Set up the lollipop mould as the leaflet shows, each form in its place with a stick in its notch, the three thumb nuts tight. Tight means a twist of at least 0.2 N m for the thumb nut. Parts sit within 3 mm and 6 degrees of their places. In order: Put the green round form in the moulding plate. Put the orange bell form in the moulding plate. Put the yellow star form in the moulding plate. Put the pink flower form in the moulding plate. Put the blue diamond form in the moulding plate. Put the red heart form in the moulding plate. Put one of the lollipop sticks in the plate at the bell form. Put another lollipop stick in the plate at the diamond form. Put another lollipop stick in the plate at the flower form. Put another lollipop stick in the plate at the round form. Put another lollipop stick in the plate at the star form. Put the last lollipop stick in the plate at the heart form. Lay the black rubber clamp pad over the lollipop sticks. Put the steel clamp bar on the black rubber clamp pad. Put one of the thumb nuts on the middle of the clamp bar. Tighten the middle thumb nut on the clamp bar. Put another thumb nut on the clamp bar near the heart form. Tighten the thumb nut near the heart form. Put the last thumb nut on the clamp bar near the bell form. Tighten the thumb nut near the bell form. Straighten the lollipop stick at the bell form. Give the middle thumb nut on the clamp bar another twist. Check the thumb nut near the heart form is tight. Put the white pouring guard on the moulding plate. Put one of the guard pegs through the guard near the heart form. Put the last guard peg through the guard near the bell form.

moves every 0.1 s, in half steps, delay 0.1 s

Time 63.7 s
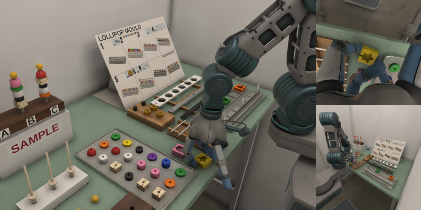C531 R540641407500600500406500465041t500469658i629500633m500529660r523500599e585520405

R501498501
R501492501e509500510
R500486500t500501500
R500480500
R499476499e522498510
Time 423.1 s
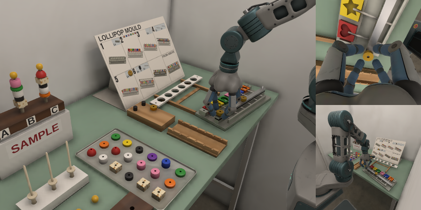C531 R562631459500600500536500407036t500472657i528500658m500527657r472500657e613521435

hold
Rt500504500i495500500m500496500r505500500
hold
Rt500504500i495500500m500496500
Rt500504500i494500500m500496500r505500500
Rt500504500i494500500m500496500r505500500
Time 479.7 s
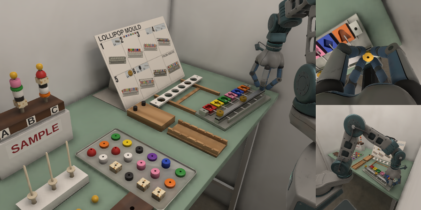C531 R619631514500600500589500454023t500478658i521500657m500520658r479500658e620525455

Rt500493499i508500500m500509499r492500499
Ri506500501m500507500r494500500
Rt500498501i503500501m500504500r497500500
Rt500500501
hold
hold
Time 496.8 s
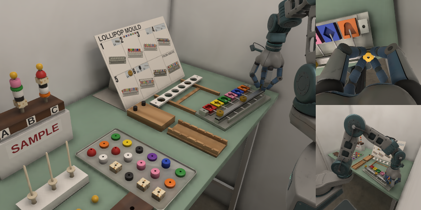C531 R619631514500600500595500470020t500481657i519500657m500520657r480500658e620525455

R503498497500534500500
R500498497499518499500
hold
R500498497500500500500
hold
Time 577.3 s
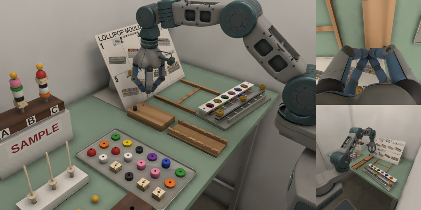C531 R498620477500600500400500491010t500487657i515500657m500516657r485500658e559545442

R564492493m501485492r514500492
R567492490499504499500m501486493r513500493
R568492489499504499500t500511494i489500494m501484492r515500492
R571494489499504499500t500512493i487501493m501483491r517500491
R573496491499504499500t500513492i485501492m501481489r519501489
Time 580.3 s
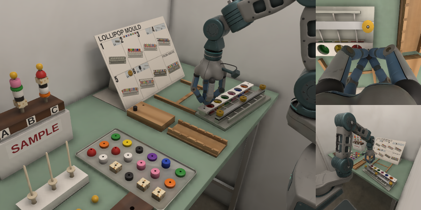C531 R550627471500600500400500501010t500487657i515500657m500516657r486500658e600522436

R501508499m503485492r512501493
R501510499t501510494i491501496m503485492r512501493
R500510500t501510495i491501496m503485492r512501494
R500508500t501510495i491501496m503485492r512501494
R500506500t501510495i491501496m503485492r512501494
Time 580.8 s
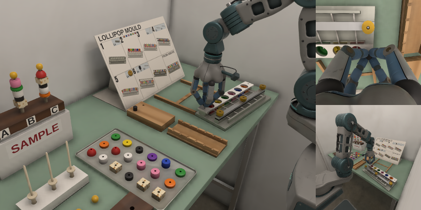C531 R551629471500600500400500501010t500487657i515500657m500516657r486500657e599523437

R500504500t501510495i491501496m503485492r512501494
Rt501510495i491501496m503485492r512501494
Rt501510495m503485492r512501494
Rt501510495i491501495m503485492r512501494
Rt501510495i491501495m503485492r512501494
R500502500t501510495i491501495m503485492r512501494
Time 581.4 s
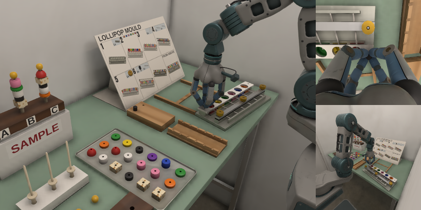C531 R551630471500600500400500501010t500487657i515500657m500516657r486500657e599523437

R500504500t501510495m503485492r512502494
R500504500t501510495i491501496m503485492r512502494
R500504500t501510495i491501496m503485492r512502494
R500506500t501510495m503485492r512502494
R500506500t501510495m503485492r512502494
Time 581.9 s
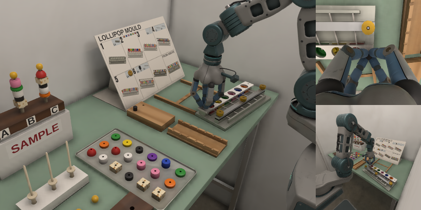C531 R551631471500600500400500501010t500487657i515500657m500516657r486500657e598523438

R500506500t501510495i490501495m503484492r512502494
R500506500t501510495i490501495m503484492r512502494
R500506500t501510495i490501495m504484492r512502494
R500504500t501510495i490501495m504484491r512502494
R500502500t501510495i490501495m504484491r512502494
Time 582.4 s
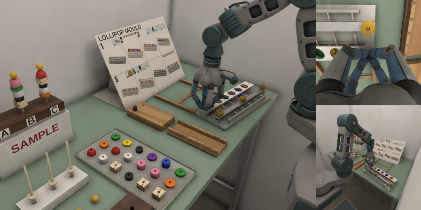C531 R551632471500600500400500501010t500487657i515500657m500516657r486500657e598524438

R500502500t501510495i490501495m504484491r512502494
Rt501510495i490501495m504484492r512502494
Rt501511494i490501495m504484491r513502493
Rt501512494i488501494m504482490r515502492
Rt501514492i486501492m504479488r518502490
R500504500t501514492i486501492m504479488r517502490
Rt501514492i486501492m504480488r517502490
R500504500t501514492i486501493m504480488r517502490
R500506500t501514493i486501493m504480488r517502491
Rt501514493i486501493m504480489r517502491
R500508500t501514493i486501493m504480489r517502491
Rt501514492i486501493m504480488r517502491
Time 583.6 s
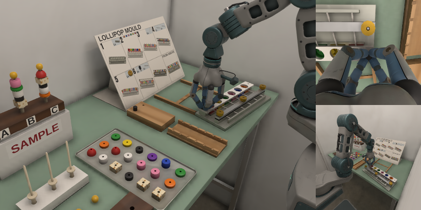C531 R551633471500600500400500501009t500488657i515500657m500516657r486500657e598524438

Rt501514492i487501493m504480488r517502491
Rt501514492i487501493m504480488r517502491
Rt501514492i487501493m504480488r517502491
Rt501514492i487501493m504480488r517502491
Rt501514492i487501493m504480488r517502491
Rt501514493i487501493m505480489r517502491
R500504500t501514492i487501493m505480489r516502491
R500502500t501514492i487501493m505480489r516502491
R500500500t501514492i487501493m505479488r516502491
Rt501514492i486501493m505479488r516502491
R500498500t501512494i488501494m505482490r514502493
Rt501509495i491501495m504485492r511503494
R500498500i491501495m504485492r511503494
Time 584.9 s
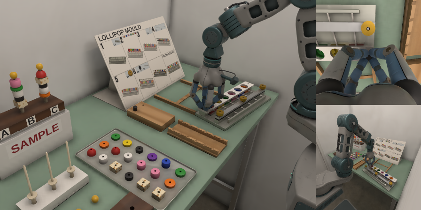C531 R551632471500600500400500501010t500488657i515500657m500516657r486500657e598524438

R500498500t501510495i490501495m504484492r512503494
Rt501510495i490501495m504484492r512503494
Rt501510495i490501495m504484492r512503494
Rt501510495i490501495m504484491r512503494
Rt501510495i490501495m504484491r512503494
Rt501510495m504484491r512503494
R500502500t501510495m504484492r512503494
R500504500t501510495m504484492r512503494
R500504500t501510495m504484492r512503494
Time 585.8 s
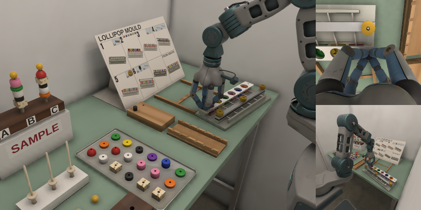C531 R551632471500600500400500501010t500487657i515500657m500516657r486500657e598524438

Rt501510495m504484491r512503494
Rt501510495m504484491r512503494
Rt501510495m504484491r512503494
Rt501511495i489501495m504482491r514503493
Ri490501495m504483491r513503493
Rt500505498i495500498m502491496r506502497
Rt500500499i500500499m500500499r499500500
Rt500498500i502500500m500502500r498500500
Rt500496500i504500500m500504500r496500500
Rt500488500i511500500m500510500r490500500
Rt500487500m500511500r488500500
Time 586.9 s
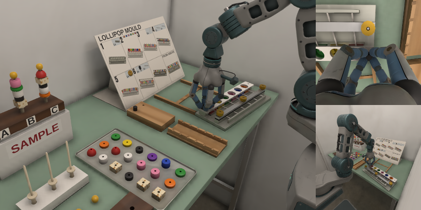C531 R551633471500600500400500501016t500484657i518500657m500519657r483500657e598524438

Ri507500500r488500500
Rt500497500m500502500r491500500
Rm500498500r494500500
Rt500502499i497500499m500496499r503500499
R500498500t500506498i491500497m500491497r512500497
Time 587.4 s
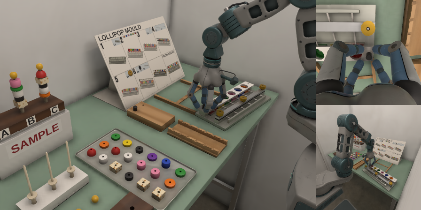C531 R551633471500600500400500501035t500473657i526500657m500527657r469500657e598524438

Rt500509496i485500494m500486494r519500494
R500496500t500508497i487500494m500487494r516500494
Rt500495502i507500503m500506503r494500503
R501498501i512500505m500511505r489500505
Ri513500505m500512505r487500505
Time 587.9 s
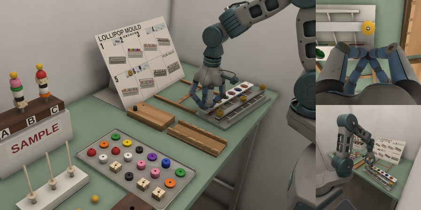C531 R551632471500600500400500501022t500478655i519500654m500519655r481500655e598523438

R500498500i505500502m500505502r495500502
hold
Rr501500500
R500502500
hold
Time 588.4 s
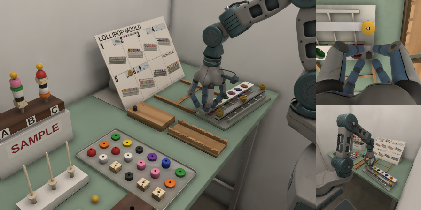C531 R551632471500600500400500501034t500474657i527500658m500527658r473500658e598523438

R500502500
hold
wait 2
Rt500504501i495500500m500494500r506500500
hold
Rt500505500i494500500m500494500r506500500
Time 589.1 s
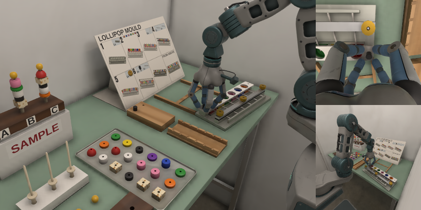C531 R551632471500600500400500501028t500476658i524500658m500523658r477500658e598523438

Rt500506500i494500500m500494500r506500500
Rt500506500i494500500m500494500r506500500
Rt500505500i494500500m500494500r506500500
Rt500506500i494500500m500494500r506500500
Rt500506500i494500500m500494500r506500500
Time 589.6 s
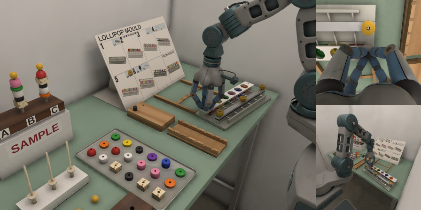C531 R551632471500600500400500501013t500484658i516500658m500516658r485500658e598523438

Rt500504498i494500497m500493497r507500497
Rt500511493i482500489m500481489r518500489
Rt500518488i472500481m500471480r528500480
Rt500520487i469500478m500468477r531500477
Ri470500479m500469478r530500479
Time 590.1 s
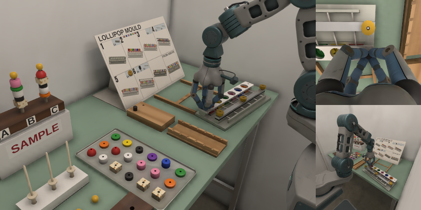C531 R550632471500600500400500501009t500486657i514500657m500514658r487500657e598523438

hold
Rm500470479
Rt500518489
hold
R500502500
R500504500
R500504500
R501506501
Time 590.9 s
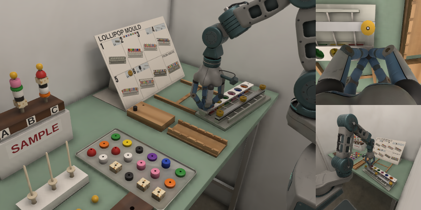C531 R550632471500600500400500501009t500486656i514500657m500514658r487500657e597524438

R501508501
R500512500
R500514500
hold
R501516501
R501518501
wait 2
R501514501
R501510501
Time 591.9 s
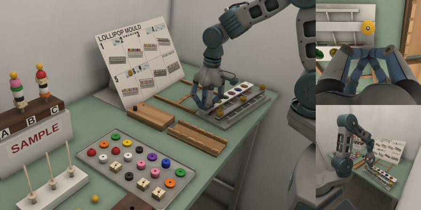C531 R550633471499600500400499501009t500486656i514500657m500514657r487500657e597524438

R500506500
R500504500
R500500500
R500498500
R500496500
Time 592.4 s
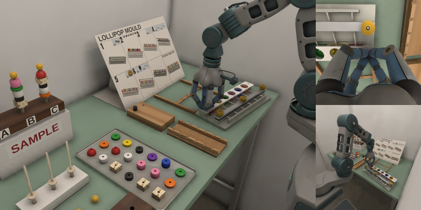C531 R550632471500600500400500501009t500486656i514500657m500514657r487500657e597524438

R500494500
hold
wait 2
R500502500
R500504500
R500504500
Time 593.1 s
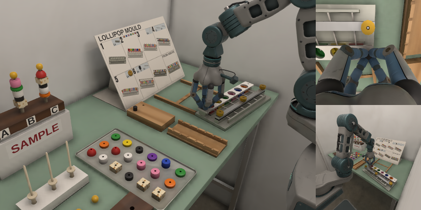C531 R550632471500600500400500501009t500486656i514500657m500514657r487500657e598523438

R500504500
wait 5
R500502500
hold
hold
Rt500510495i484500491m500484491r516500491
Rt500499500i501500500m500499500r501500500
Rt500498500i502500500m500502500r498500500
Rt500496500i504500500m500504500r496500500
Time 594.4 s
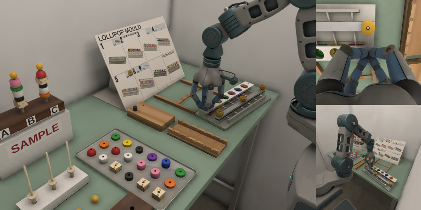C531 R550632471500600500400500501012t500485657i516500657m500515658r486500658e597524438

Rt500492500i507500500m500509500r491500500
Rt500491501i508500500m500510500r490500500
Rt500495501m500510500r490500500
Ri505500500m500507500r492500500
Ri502500500m500502500
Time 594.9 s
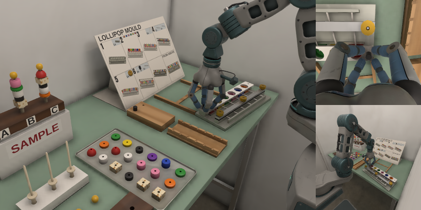C531 R550633471500600500400500501031t500477657i525500657m500526657r474500657e597524438

Ri499500500m500498500r499500500
Rt500502499i496500499m500496499r503500499
Rt500505498i491500497m500492497r509500497
Rt500508497i488500495m500488495r513500495
R500496500i491500496m500491496r510500496
R500488500t500495502i506500503m500504503r497500503
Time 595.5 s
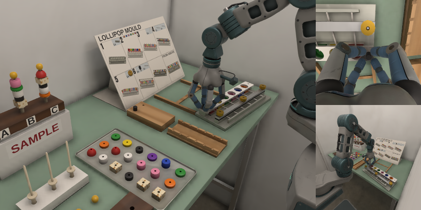C531 R550633471500600500400500501020t500481656i518500655m500520655r480500655e597524438

R500480500i509500504m500508504r493500504
R500470500t500493503i509500504m500508504r493500504
R494462500t500497501i504500502
R489460499t500499500i501500500m500501500r499500500
R473468497
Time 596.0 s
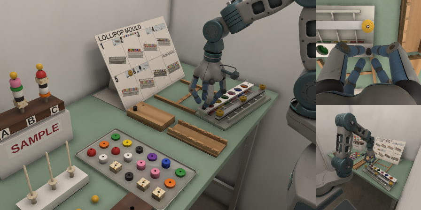C531 R550626471500600500400500501029t500476658i524500658m500524658r476500658e600522436

R449480498500498500500
R428492498500496500500
R415498496500494500500
R412500496
R415498496500496500500
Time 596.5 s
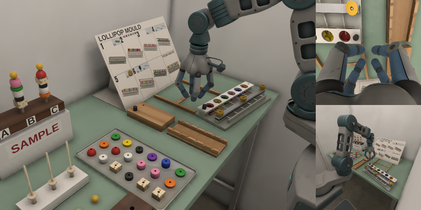C531 R535621470500600500400500499029t500476657i524500657m500524657r476500657e591525437

R419500498501496501500
R424502496501496501500
R429506497501496501500
R432508497501496501500
R436510498501496501500
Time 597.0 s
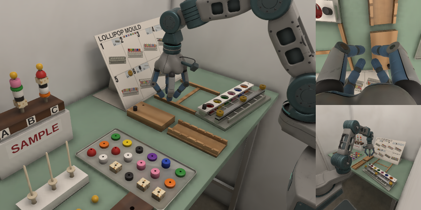C531 R514622469501600500400500495029t500476657i524500657m500524657r476500657e574532438

R439510499
R443510497501496501500
R448508499
R452506498
R456506499500498500500
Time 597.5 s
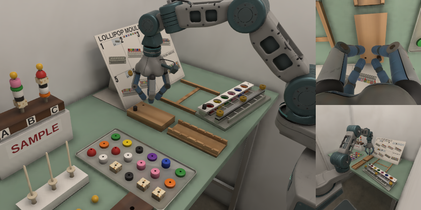C531 R497624469500600500400500492029t500476657i524500657m500524657r476500657e559543438

R460508498500496500500
R467512500
R475514499
R483516499
R489518499
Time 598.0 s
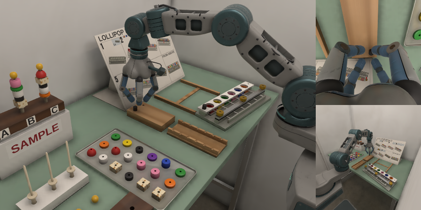C531 R488627468501600500401501490029t500476657i524500657m500524657r476500657e552551438

R490516501
R493512501
R494510500
R497506500
hold
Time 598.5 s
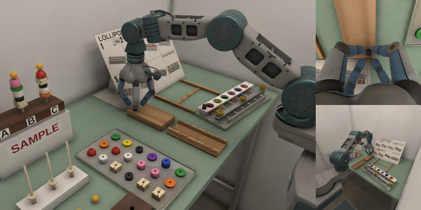C531 R486631468501600500401501490029t500476657i524500657m500524657r476500657e550553438

R500500500
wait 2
R500506500
R500512500
R500514500
R500512500
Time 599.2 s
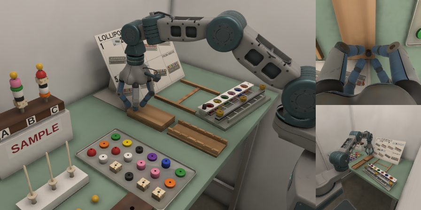C531 R486633468500600500401500490029t500476657i524500657m500524657r476500657e550554438

R500510500
R500510500
R500508500
R500506500
hold
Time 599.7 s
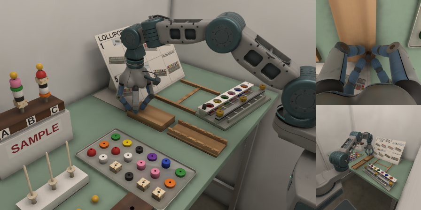C531 R486635468500600500401500490029t500476657i524500657m500524657r476500657e549555438

hold
hold
Rt500505500i495500500m500496500r504500500
hold
Rt500505500m500496500r504500500
Rt500505500i495500500m500496500r504500500
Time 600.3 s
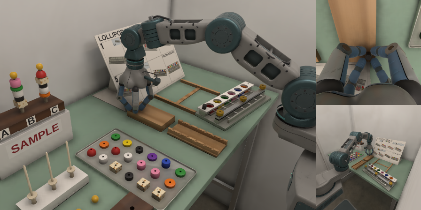C531 R486635468500600500401500490021t500481657i519500657m500520657r480500657e549555438

Rt500505500i495500500m500496500r504500500
Rt500505500i495500500m500496500r504500500
Rt500505500i495500500m500496500r504500500
Rt500500499i500500499m500501500r505500500
Rt500504498i493500497m500494497r506500497
Rt500509495i487500493m500487493r512500493
